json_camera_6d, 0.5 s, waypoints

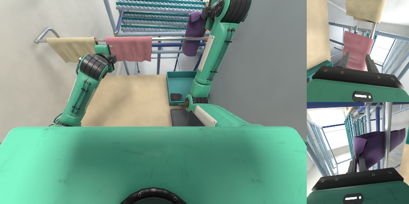R 244 -421 486, -2 -62 78, 1 78 62, 8. L -217 -253 536, -2 -62 79, 0 -79 -62, 50. Base. Head 0 62. Camera 830, 0 -47 -88
{"right": {"position": [0.244, -0.421, 0.486], "rotation": [1.000, -0.015, 0.008, 0.007, 0.783, 0.622], "gripper": 0.008}, "left": {"position": [-0.217, -0.253, 0.536], "rotation": [-1.000, 0.013, -0.010, -0.004, -0.787, -0.616], "gripper": 0.050}, "base": [0.000, 0.000, 0.000], "head": [-0.001, 1.082]}

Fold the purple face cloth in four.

{"right": {"position": [0.244, -0.442, 0.461], "rotation": [1.000, -0.015, 0.008, 0.006, 0.784, 0.621], "gripper": 0.005}, "left": {"position": [-0.218, -0.253, 0.536], "rotation": [-1.000, 0.018, -0.004, -0.012, -0.786, -0.618], "gripper": 0.050}, "base": [0.000, 0.000, 0.001], "head": [-0.002, 1.082]}
